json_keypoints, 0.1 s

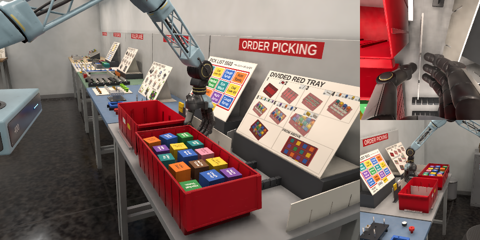R 777 310 90, 3 0 -100, 99 16 3, 14, tips 0 -20 176, 30 18 178, 0 17 178, -30 17 178. Base. Camera 380 -726 508, 27 91 -31, 96 -28 2
{"arm": {"points": [773.7, 309.7, 209.7, 760.3, 307.1, 89.3, 793.4, 312.3, 90.2], "thumb": [0.0, -19.5, 176.1], "index": [30.3, 17.7, 178.0], "middle": [0.0, 17.3, 177.9], "ring": [-30.3, 17.2, 177.9]}, "base": [0.0, 0.0, 0.000]}

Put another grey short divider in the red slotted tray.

{"arm": {"points": [773.7, 309.6, 209.7, 763.5, 307.5, 89.4, 790.0, 311.7, 90.1], "thumb": [0.0, -15.0, 176.1], "index": [30.3, 13.7, 178.0], "middle": [0.0, 13.3, 177.9], "ring": [-30.3, 13.2, 177.9]}}
